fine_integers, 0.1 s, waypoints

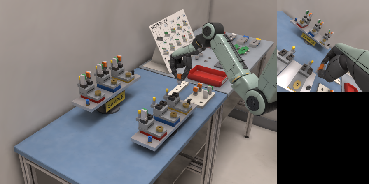R 515 -275 1066, 0 -1 -100, 97 -26 1, 5, tips 20 39 148, 21 75 149, 8 53 77, -13 50 69. Base. Camera 228 1074 1763, 29 -82 -50, -94 -34 0
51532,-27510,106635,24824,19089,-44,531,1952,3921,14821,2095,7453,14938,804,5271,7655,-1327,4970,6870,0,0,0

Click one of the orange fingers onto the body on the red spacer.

54902,-15896,108220,24938,19140,-57,0,2149,5424,14284,2333,5892,14446,803,5352,7539,-1429,5229,6685,-5,1,3
